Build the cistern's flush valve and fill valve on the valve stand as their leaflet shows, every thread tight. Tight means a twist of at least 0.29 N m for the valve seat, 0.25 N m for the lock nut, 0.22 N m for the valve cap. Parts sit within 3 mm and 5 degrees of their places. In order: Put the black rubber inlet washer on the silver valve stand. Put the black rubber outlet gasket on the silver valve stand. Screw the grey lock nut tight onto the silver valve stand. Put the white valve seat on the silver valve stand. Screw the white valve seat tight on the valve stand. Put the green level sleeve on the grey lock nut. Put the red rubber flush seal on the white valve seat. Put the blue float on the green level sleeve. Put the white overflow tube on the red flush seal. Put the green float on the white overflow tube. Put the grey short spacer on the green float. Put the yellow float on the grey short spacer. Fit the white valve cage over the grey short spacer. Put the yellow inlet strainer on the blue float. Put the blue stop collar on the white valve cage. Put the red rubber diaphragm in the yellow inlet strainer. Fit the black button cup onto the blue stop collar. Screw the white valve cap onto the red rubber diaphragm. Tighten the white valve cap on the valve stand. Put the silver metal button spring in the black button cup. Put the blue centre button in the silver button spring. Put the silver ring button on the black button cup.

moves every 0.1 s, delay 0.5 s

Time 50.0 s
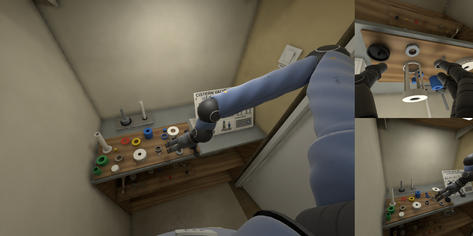C544 R506660357468587539411487456116t500427677i515566678m485566678e629549362

Rt500510500i500488500m500488500
Rt500509500i500488500m500488500
Rt500511500i500495500m500495500
Rt500512500i500495500m500495500
Rt500512500
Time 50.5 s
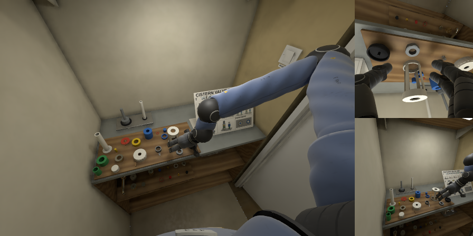C544 R506660357468587539411487456086t500440677i515548678m485548678e629549362

Rt500501500i500498500m500498500
Rt500503499i500495499m500496499
Rt500505500i500499500m500499500
Rt500504500i500498500m500498500
Rt500506499i500496499m500496499
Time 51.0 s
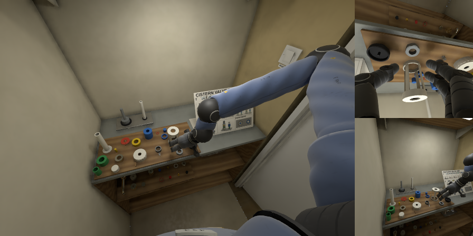C544 R506660357468587539411487456057t500456677i515536678m485536678e629549362

R499503499t500501500i500500499m500501500
R498508498t500501500i500502500
R498512498
R499512499
R499511499501500499500
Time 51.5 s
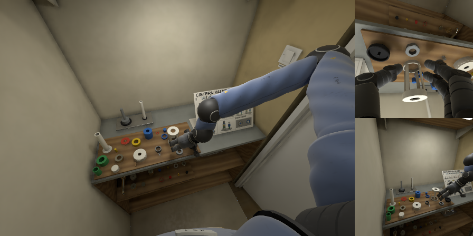C544 R506660357468587539411487456047t500463677i515533678m485532678e629549362

R499509499
R499506499
hold
hold
hold
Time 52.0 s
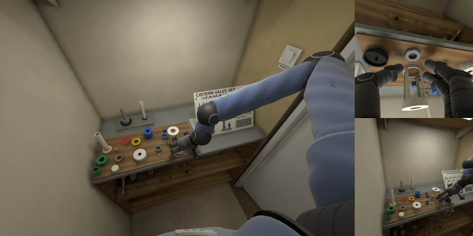C544 R506666357468587539411487456046t500464676i515533678m485533678e629554362

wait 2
R498500499
R498502499
R498503499
R498503499
R498503499
R498503499
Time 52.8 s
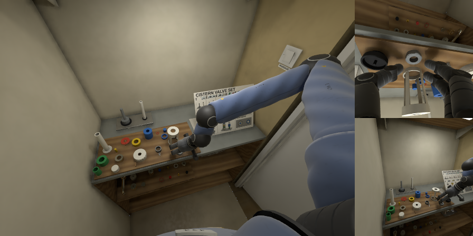C544 R506668357469587539411488456046t500464676i515533678m485533678e629557363

R499503499
R499503499
R500504498
R500504498500500500500
R499503499
